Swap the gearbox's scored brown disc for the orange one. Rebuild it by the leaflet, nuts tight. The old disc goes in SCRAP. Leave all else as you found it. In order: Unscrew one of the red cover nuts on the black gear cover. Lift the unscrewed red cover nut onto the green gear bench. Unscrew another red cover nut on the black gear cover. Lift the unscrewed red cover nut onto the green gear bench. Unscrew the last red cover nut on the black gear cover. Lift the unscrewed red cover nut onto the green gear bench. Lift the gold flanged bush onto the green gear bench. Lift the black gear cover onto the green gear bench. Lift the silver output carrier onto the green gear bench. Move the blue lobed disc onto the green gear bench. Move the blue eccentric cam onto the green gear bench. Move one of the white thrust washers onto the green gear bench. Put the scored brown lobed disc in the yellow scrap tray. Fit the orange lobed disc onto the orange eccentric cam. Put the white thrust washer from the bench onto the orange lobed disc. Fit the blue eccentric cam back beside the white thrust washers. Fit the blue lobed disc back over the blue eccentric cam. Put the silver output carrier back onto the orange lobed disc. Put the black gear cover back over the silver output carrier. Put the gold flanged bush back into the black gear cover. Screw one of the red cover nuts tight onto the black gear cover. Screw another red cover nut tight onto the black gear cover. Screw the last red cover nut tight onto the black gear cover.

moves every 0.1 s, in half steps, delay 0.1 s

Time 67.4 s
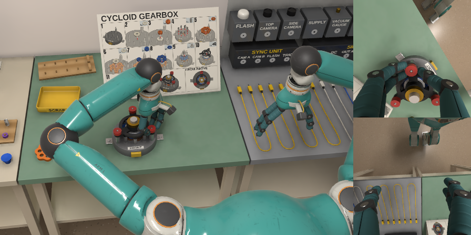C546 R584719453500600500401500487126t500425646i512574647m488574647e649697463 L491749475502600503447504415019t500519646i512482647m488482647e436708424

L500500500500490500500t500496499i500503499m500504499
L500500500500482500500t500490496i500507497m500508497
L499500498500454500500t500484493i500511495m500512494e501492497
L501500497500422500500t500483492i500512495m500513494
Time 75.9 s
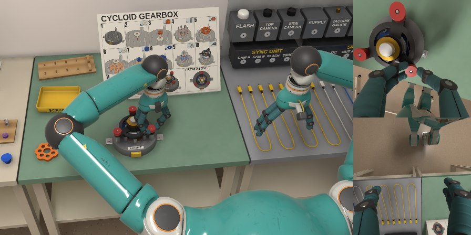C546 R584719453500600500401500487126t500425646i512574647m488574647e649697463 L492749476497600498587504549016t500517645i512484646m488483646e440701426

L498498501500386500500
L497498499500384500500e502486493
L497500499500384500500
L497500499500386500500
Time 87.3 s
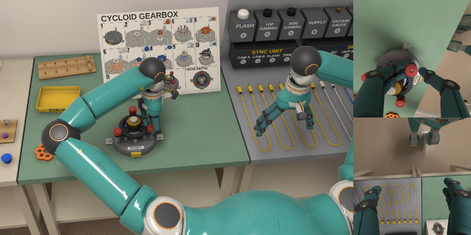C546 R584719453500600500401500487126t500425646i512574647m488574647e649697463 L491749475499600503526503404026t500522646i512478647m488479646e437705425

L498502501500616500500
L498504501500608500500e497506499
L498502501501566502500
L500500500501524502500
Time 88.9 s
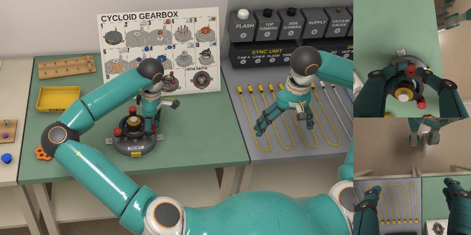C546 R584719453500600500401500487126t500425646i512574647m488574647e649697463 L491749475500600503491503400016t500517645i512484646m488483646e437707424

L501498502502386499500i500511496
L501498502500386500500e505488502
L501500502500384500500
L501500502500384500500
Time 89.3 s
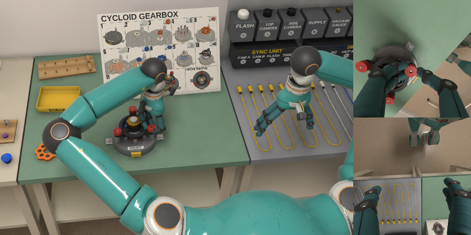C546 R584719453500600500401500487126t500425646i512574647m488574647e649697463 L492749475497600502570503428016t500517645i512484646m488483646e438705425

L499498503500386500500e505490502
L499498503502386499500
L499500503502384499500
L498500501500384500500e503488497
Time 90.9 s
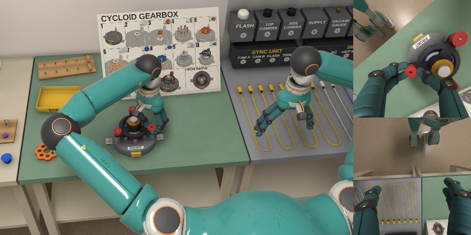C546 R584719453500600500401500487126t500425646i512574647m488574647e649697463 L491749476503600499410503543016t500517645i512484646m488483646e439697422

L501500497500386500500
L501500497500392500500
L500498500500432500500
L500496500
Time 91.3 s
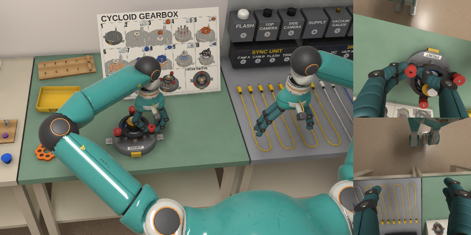C546 R584719453500600500401500487126t500425646i512574647m488574647e649697463 L491749476503600501406503465016t500517645i512484646m488483646e438695420

L500496500
L500496500
hold
hold
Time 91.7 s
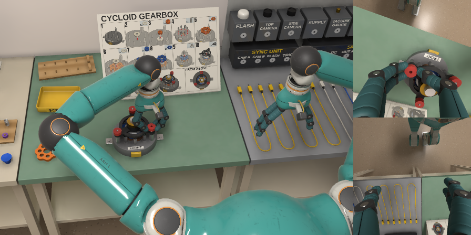C546 R584719453500600500401500487126t500425646i512574647m488574647e649697463 L491748476503600501408503462016t500517645i512484646m488483646e439695420

hold
L500488500
L503478501500504500500
L508474503500534500500
L513474506500566500500e512490510
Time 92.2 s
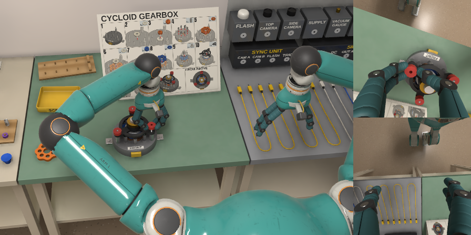C546 R584719453500600500401500487126t500425646i512574647m488574647e649697463 L491746476503600501407503463016t500516645i512484646m488483646e439694420

L528482511500588500500e521490522
L542488514500600500500e528496534
L549494516500604500500e533500541
L551498517500604500500e535500542
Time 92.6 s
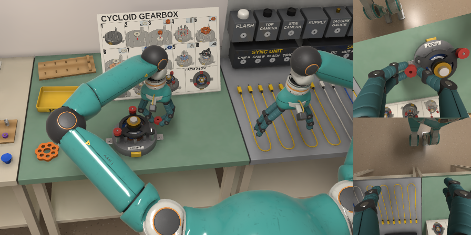C546 R584719453500600500401500487126t500425646i512574647m488574647e649697463 L497741478503600499403504524016t500516645i512484646m488483646e443693425

L551504517500604500500
L550512517500604500500
L542522516500604500500
L535532512502606499500
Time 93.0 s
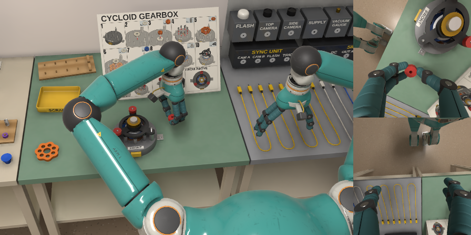C546 R584719453500600500401500487126t500425646i512574647m488574647e649697463 L508742481502600496449504586016t500516645i512484646m488483646e451694434

L524538508502606499500e516522526
L517542504501604502500e510522520
L510546505501602502500e504526516
L505550502500594500500e499532513
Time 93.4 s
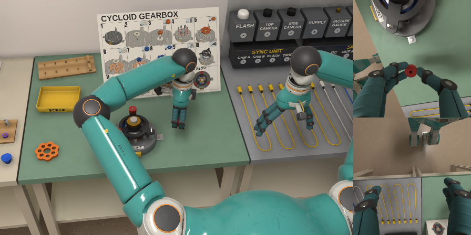C546 R584719453500600500401500487126t500425646i512574647m488574647e649697463 L514750483499600496527504596016t500516645i512484646m488483646e455699440

L502560499500558500500e491528505
L500564500e493524505
L500552500e495520504
L500532500e497516503
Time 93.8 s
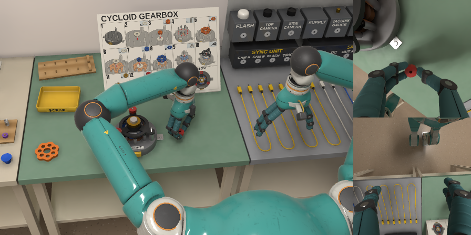C546 R584719453500600500401500487126t500425646i512574647m488574647e649697463 L515763483497600497566504575016t500516645i512484646m488483646e454706442

L500514500
hold
hold
Lt500485494i500512495
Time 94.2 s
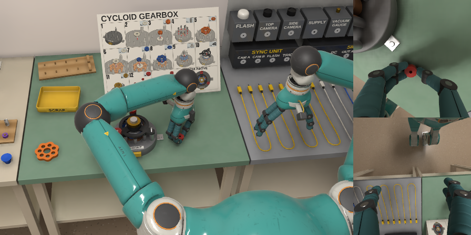C546 R584719453500600500401500487126t500425646i512574647m488574647e649697463 L515767484498600498566503575016t500516645i512484646m488483646e454708443

Lt500489496i500509496m500509497
Lt500496499i500503499m500503499
L500498500t500501500i500499500m500499500
L500498500t500502500i500498500m500498500
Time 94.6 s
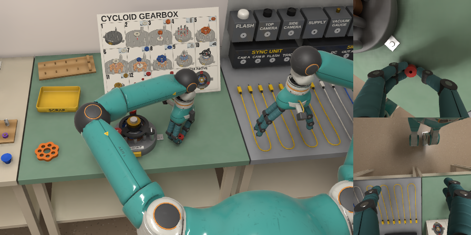C546 R584719453500600500401500487126t500425646i512574647m488574647e649697463 L515767483498600497566504575017t500517645i512483646m488483646e454708443

L500498500t500503500i500497500m500497500
L500496500t500504500i500496500m500496500
L500490500t500508500i500492500m500492500
L500466500i500494500m500495500
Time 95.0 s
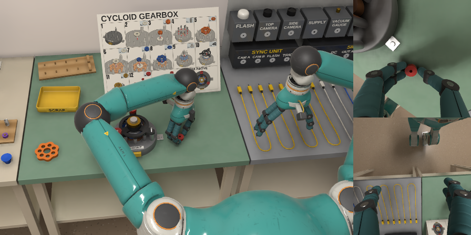C546 R584719453500600500401500487126t500425646i512574647m488574647e649697463 L515766483497600497566504575024t500521645i512480646m488479646e454707443

L500440500500506500500
L498424501500530500500m500499500
L494422502500558500500
L482428505500586500500
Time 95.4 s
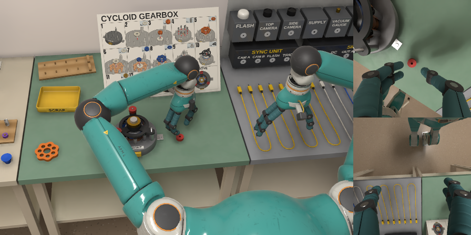C546 R584719453500600500401500487126t500425646i512574647m488574647e649697463 L514753484497600498577503564035t500527645i512474646m488475646e455703442

L469440510498602501500e494486490
L454456515498608501500e486492486
L444468517500608500500
L436484518501606502500
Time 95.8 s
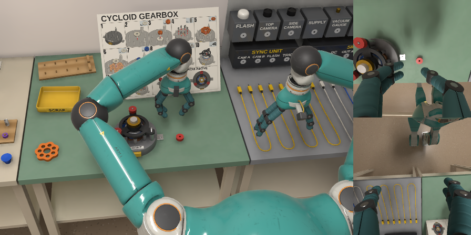C546 R584719453500600500401500487126t500425646i512574647m488574647e649697463 L506741486497600500600503493035t500527645i512474646m488475646e453701440

L433492521501606502500
L433498521501606502500
L433500521501604502500
L433500521498602501500e478510481
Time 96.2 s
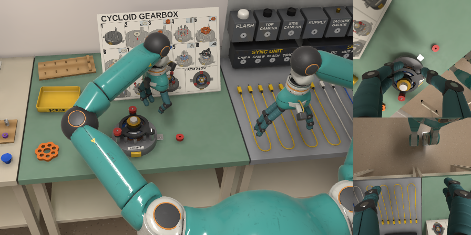C546 R584719453500600500401500487126t500425646i512574647m488574647e649697463 L492739491498600503564504423035t500527645i512474646m488475646e447704436

L433500521498602501500e483504483
L439510519501598502500
L452530514501592502500
L469544510500574500500
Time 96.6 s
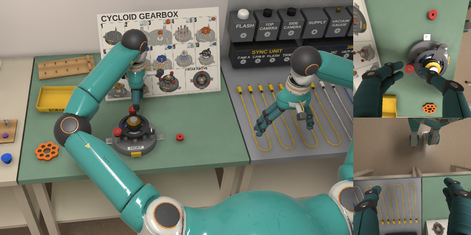C546 R584719453500600500401500487126t500425646i512574647m488574647e649697463 L478741495500600503495503400035t500527645i512474646m488475646e443707432

L485548506500538500500
L496536501
L502518499
hold
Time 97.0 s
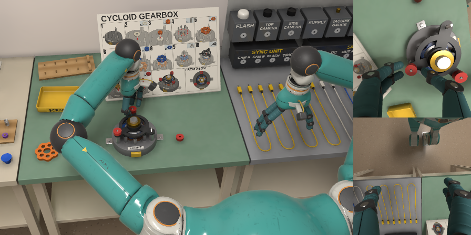C546 R584719453500600500401500487126t500425646i512574647m488574647e649697463 L475750496501600503470503405035t500527645i512474646m488475646e440712431

hold
L500500500
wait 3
L500500500500498500500t500495500i500504500m500505500
L500500500500494500500
L501500502500492500500i500504500
L501498502500492500500t500496500i500504500m500505500
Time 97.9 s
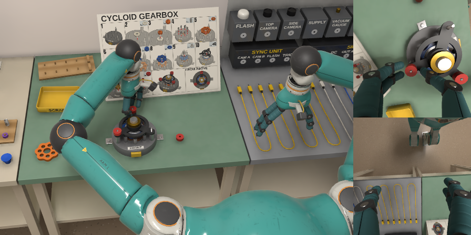C546 R584719453500600500401500487126t500425646i512574647m488574647e649697463 L475750496501600503473503404028t500523645i512477646m488478646e440712431

L500498500501494502500t500496500i500504500m500504500
L500500500501494502500t500496500i500504500m500505500
L500500500500492500500t500496500i500504500m500505500
L500500500500484500500t500501500i500504500m500505500
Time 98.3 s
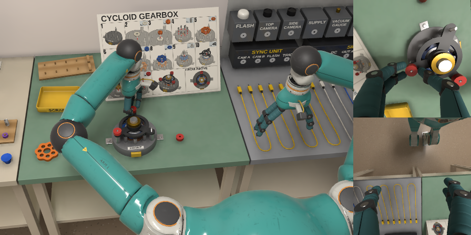C546 R584719453500600500401500487126t500425646i512574647m488574647e649697463 L475750496500600503477503403021t500520645i512481646m488482646e440712431

L500500500500456500500t500501500i500504500m500499500
L502500499500426500500t500494498i500503499m500504498
L502500499500404500500t500483493i500509496m500512495e501492497
L502500499502390499500t500476489i500514494m500519492
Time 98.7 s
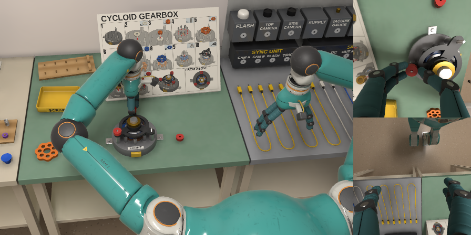C546 R584719453500600500401500487126t500425646i512574647m488574647e649697463 L475749496499600503510503401019t500520645i512484647m488482647e441711432

L501500502502386499500t500482492i500511495m500516494
L501500502500384500500t500481491i500513495m500517493
L499498503500384500500t500479490i500515494m500519492e508488503
L499498503500384500500t500476488i500516493m500521491
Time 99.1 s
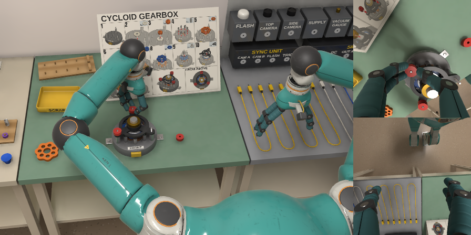C546 R584719453500600500401500487126t500425646i512574647m488574647e649697463 L476750497497600502581503442015t500517644i512485646m488483646e442710433

L498498501502384499500
L498498501502384499500
L498498501500384500500
L498498501500384500500e505492502
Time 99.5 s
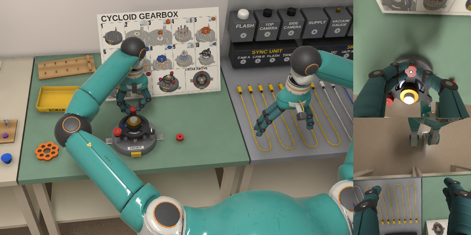C546 R584719453500600500401500487126t500425646i512574647m488574647e649697463 L476750497497600499597503526015t500517644i512485645m488484646e443709433

L498498501500384500500
L498498501500384500500
L500498500500384500500e500490496
L499498498503384501500
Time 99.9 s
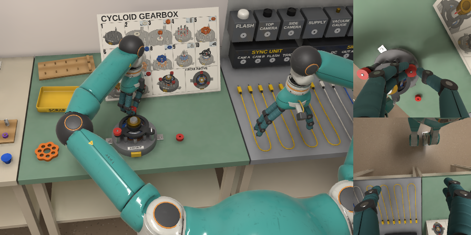C546 R584719453500600500401500487126t500425646i512574647m488574647e649697463 L475750497499600496541504591015t500517644i512485645m488484646e444708434

L499498498503384501500
L499498498500384500500
L500498500500386500500
L500498500502386499500e496488491
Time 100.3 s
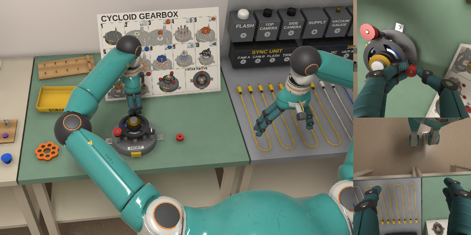C546 R583719453500600500401500487126t500425646i512574647m488574647e649697463 L475750497501600496456504590015t500517644i512485645m488484646e443706433

L499498498502384499500
L499500498500384500500
L500500500500384500500
L502498499502384499500
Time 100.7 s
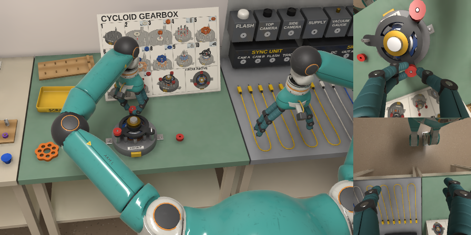C546 R584719453500600500401500487126t500425646i512574647m488574647e649697463 L475750497503600499403503524015t500516644i512485645m488484646e442704430

L502498499502384499500e496490491
L500500500500392500500
L501500502500432500500
L499500503500476500500
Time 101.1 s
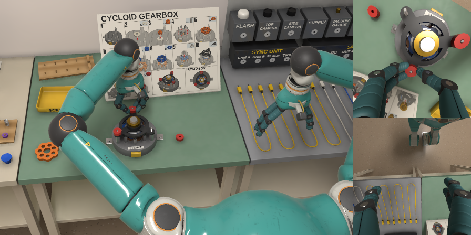C546 R584719453500600500401500487126t500425646i512574647m488574647e649697463 L475749496503600502418503442015t500517644i512485645m488484646e441703429

hold
hold
L499500503500504500500t500488495i500508497m500511496
L499498503500514500500t500499500i500501500m500501500
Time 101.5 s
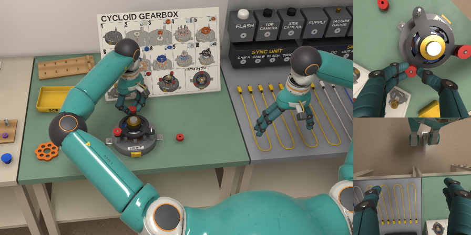C546 R584719453500600500401500487126t500425646i512574647m488574647e649697463 L475749496503600502425503434015t500517644i512485645m488484646e441703429

L499498503500548500500t500501500i500499500m500499500
L499500503500586500500t500502500i500497500m500497500
L499500503500606500500e503500503
L499498503500612500500
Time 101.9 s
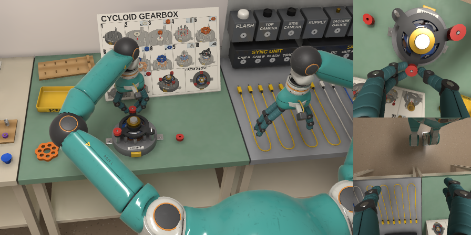C546 R584719453500600500401500487126t500425646i512574647m488574647e649697463 L475749497504600501404504474020t500520645i512482646m488482646e441704429

L499498503500616500500
L501500502499618503500
L501500502499616503500
L501500502500616500500
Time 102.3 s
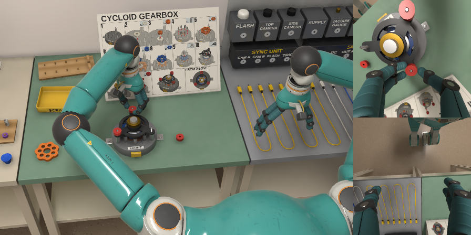C546 R584719453500600500401500487126t500425646i512574647m488574647e649697463 L475749497502600498418503558022t500520645i512481646m488481646e443705431

L503500501500616500500
L503502501500616500500e505502507
L503502501498616501500
L502500499500616500500
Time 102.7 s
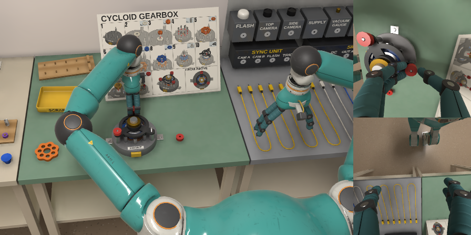C546 R584719453500600500401500487126t500425646i512574647m488574647e649697463 L475749497500600496504504600022t500520645i512481646m488481646e444706433

L502500499500616500500
L501500497500616500500
L502500499500618500500e500498500
L501500497498616501500m500499500
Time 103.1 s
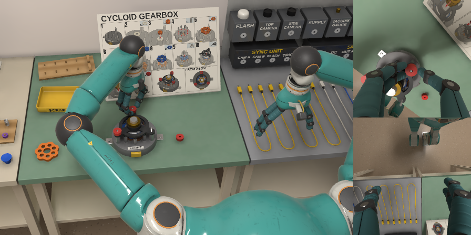C546 R584719453500600500401500487126t500425646i512574647m488574647e649697463 L476749497498600497573504569022t500520645i512481646m488481646e444708434

L501498497500616500500
L499500498500616500500
L499500498500616500500
L499500498498616501500
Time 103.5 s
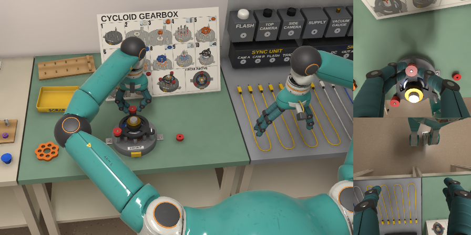C546 R584719453500600500401500487126t500425646i512574647m488574647e649697463 L476749497496600500599504487022t500520645i512481646m488480646e443709433

L499500498498616501500e493504492
L499502498500616500500
L497502499500616500500
L497502499500618500500i500499500
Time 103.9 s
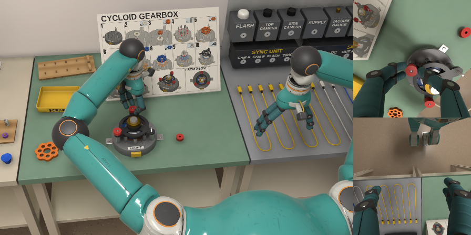C546 R584719453500600500401500487126t500425646i512574647m488574647e649697463 L476749496498600503553503415022t500520645i512481646m488480646e441710432

L497500499500618500500e497500497
L498500501498608501500
L498500501500566500500
L500502500500524500500t500501500
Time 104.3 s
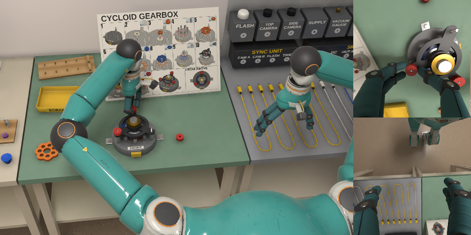C546 R584719453500600500401500487126t500425646i512574647m488574647e649698463 L475749496501600503475503403023t500520645i512481646m488480646e440711431

hold
hold
L500500500500496500500t500497501i500502501m500504500
L500500500500494500500i500503501m500505500
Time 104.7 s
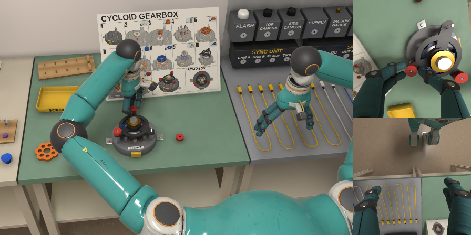C546 R584719453500600500401500487126t500425646i512574647m488574647e649697463 L475749496501600503471503404023t500521645i512481646m488480646e440712431

L500500500500492500500t500496500
L500500500500492500500t500499500i500505500m500505500
L500500500500490500500t500496498i500503499m500503499
L502500499500482500500t500490496i500507497m500507497
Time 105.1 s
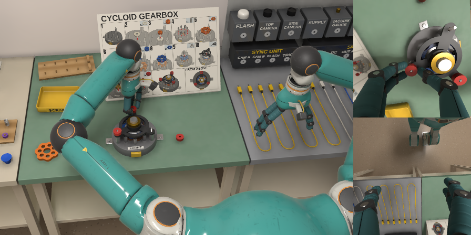C546 R584719453500600500401500487126t500425646i512574647m488574647e649698463 L475749496501600503476503403019t500519646i512483647m488483647e440712431

L502500499500454500500t500484493i500511495m500511495
L502500499500422500500t500483493m500512495
L503500501500402500500i500511496
L503498501502390499500e506488504
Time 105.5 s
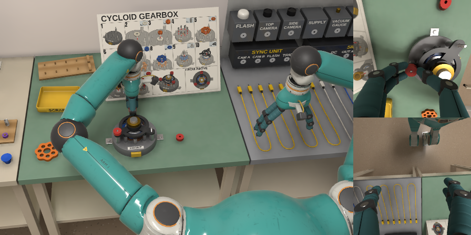C546 R584719453500600500401500487126t500425646i512574647m488574647e649698463 L475750496499600503520503402016t500517645i512484646m488484646e440711431

L503498501502384499500
L501500502502384499500
L501498504500384500500
L501498504500384500500e508490503
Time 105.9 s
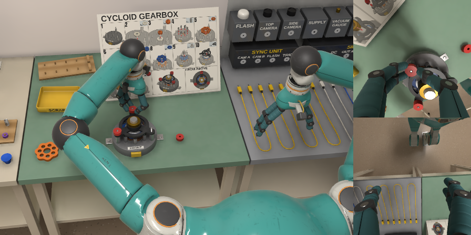C546 R584719453500600500401500487126t500425646i512574647m488574647e649697463 L476750496497600501587503452016t500517645i512484646m488484646e442710432

L501500502502384499500
L499498503502384499500
L499498503500384500500
L499500503500384500500
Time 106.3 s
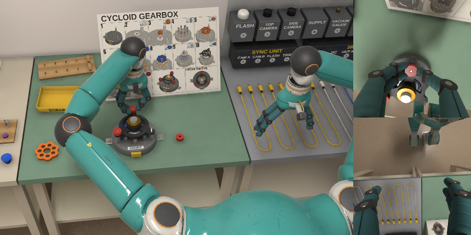C546 R584719453500600500401500487126t500425646i512574647m488574647e649697463 L476749497497600499593503537016t500517645i512484646m488484646e443708433

L499500503500384500500e504490500
L496498501500384500500
L496498501500386500500
L496500501500384500500
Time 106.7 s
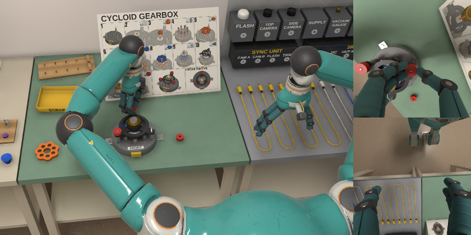C546 R584719453500600500401500487126t500425646i512574647m488574647e649697463 L476749497499600496531504595016t500517645i512484646m488484646e444707434

L497500499500384500500
L497498499501384502500e496490491
L497498499501384502500
L497500499502384499500
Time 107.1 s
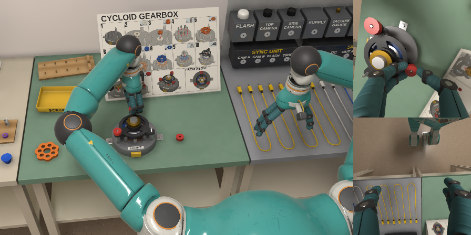C546 R584719453500600500401500487126t500425646i512574647m488574647e649697463 L475749497501600497446504584016t500517645i512484646m488484646e443706433

L499500496502386499500
L499498496500386500500e496488489
L499498498500384500500
L501500497500384500500
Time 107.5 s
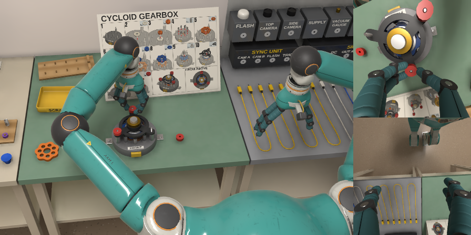C546 R584719453500600500401500487126t500425646i512574647m488574647e649697463 L475749497503600499401503513016t500517645i512484646m488484646e442704430

L501500497500384500500
L501498497502392499500
L502500499502432499500
hold
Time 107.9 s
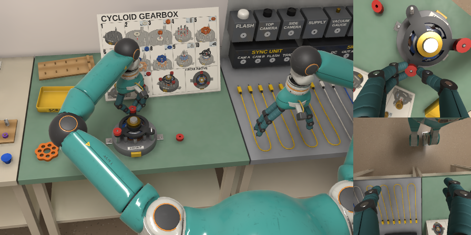C546 R584719453500600500401500487126t500425646i512574647m488574647e649697463 L475749496502600502422503437016t500517645i512484646m488484646e441703429

L500500500
hold
Lt500489496i500509497m500509497
L500500500500504500500t500496499i500503499m500503499
L500498500500514500500t500501500i500499500m500499500
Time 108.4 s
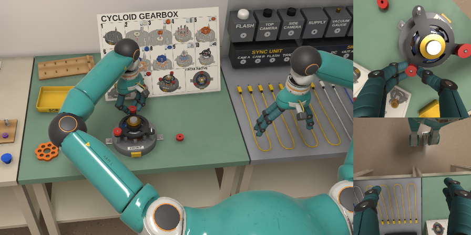C546 R584719453500600500401500487126t500425646i512574647m488574647e649697463 L475749496502600502425503434016t500517645i512484646m488484646e441703428

L500498500498548501500t500502500i500498500m500498500e504498505
L501500502498582501500t500503500i500497500m500497500
L499498503500604500500
L499498503500612500500t500501499
